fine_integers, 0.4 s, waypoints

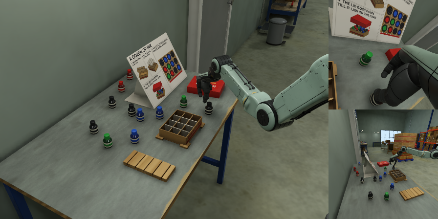R 761 91 100, 0 0 -100, 100 2 0, 19, tips 20 30 148, 20 83 150, 8 52 89, -14 48 80. Base. Camera -359 581 842, 80 -21 -56, -26 -97 -1
76117,9053,9976,21971,22403,14,1897,1965,2954,14826,2015,8278,14986,814,5245,8922,-1356,4814,7953,0,0,0

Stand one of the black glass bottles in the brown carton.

75525,5577,9297,21987,22407,-4,1919,1977,2929,14829,2002,8278,14986,806,5261,8846,-1357,4815,7877,16,0,-3
